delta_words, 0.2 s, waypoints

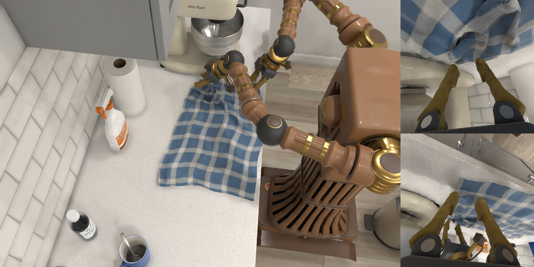R 212 1075 869, -36 93 1, -2 0 -100, 36. L 12 1084 889, -51 82 27, -47 0 -88, 36. Camera 1118, 0 86 51, 100 0 0

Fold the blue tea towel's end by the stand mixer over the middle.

R left 6 down 18 away 2 ccw 1 tipleft 1 close 2 L left 3 down 12 away 2 tipaway 0 open 1
